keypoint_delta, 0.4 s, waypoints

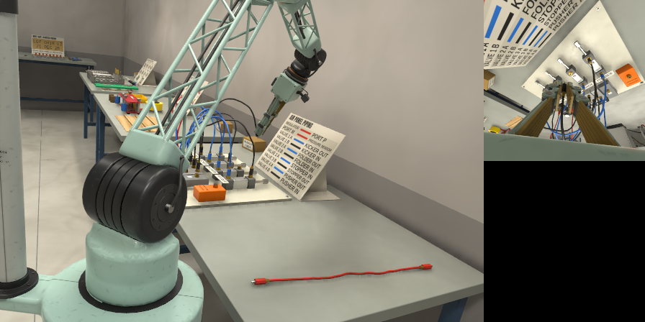R 116 302 1478, -38 90 24, -45 5 -89, 13. Base. Camera 534, 4 29 96, 99 -13 0

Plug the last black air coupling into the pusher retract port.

R485598497442471495456468519 B500500500
